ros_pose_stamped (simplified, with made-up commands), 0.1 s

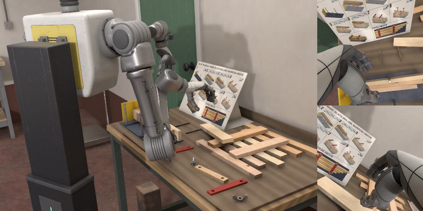R 523 -262 193, 37 -17 -92, 79 -46 40, 56, tips 13 15 134, 25 87 135, 7 87 135, -11 87 131. L 597 -18 281, -58 -1 -82, -81 13 57, 56, tips 13 -15 134, 25 -86 135, 6 -87 135, -11 -87 131. Base. Camera -906 -996 716, 79 54 -31, 54 -84 -8
right_pose: {position: {x: 0.5227, y: -0.2624, z: 0.1930}, orientation: {x: 0.846, y: 0.491, z: 0.118, w: 0.169}}
right_gripper: {position: 0.0556}
right_thumb: {thumb_x: 0.0127, thumb_y: 0.0151, thumb_z: 0.1343}
right_index: {index_x: 0.0246, index_y: 0.0867, index_z: 0.1354}
right_middle: {middle_x: 0.0069, middle_y: 0.0872, middle_z: 0.1353}
right_ring: {ring_x: -0.0114, ring_y: 0.0871, ring_z: 0.1313}
left_pose: {position: {x: 0.5966, y: -0.0180, z: 0.2810}, orientation: {x: 0.630, y: -0.715, z: -0.197, w: 0.231}}
left_gripper: {position: 0.0556}
left_thumb: {thumb_x: 0.0127, thumb_y: -0.0147, thumb_z: 0.1337}
left_index: {index_x: 0.0251, index_y: -0.0865, index_z: 0.1351}
left_middle: {middle_x: 0.0063, middle_y: -0.0866, middle_z: 0.1351}
left_ring: {ring_x: -0.0113, ring_y: -0.0874, ring_z: 0.1313}
base: {forward: 0.0000, left: 0.0000, turn_left: 0.000}

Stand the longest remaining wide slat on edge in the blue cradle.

right_pose: {position: {x: 0.5299, y: -0.2927, z: 0.1594}, orientation: {x: 0.897, y: 0.431, z: 0.037, w: 0.095}}
right_gripper: {position: 0.0557}
right_thumb: {thumb_x: 0.0124, thumb_y: 0.0150, thumb_z: 0.1343}
right_index: {index_x: 0.0246, index_y: 0.0864, index_z: 0.1356}
right_ring: {ring_x: -0.0114, ring_y: 0.0872, ring_z: 0.1313}
left_pose: {position: {x: 0.5965, y: -0.0179, z: 0.2813}, orientation: {x: 0.630, y: -0.715, z: -0.198, w: 0.231}}
left_gripper: {position: 0.0550}
left_thumb: {thumb_x: 0.0127, thumb_y: -0.0148, thumb_z: 0.1337}
left_index: {index_x: 0.0250, index_y: -0.0866, index_z: 0.1351}
left_middle: {middle_x: 0.0063, middle_y: -0.0869, middle_z: 0.1347}
left_ring: {ring_x: -0.0113, ring_y: -0.0875, ring_z: 0.1313}
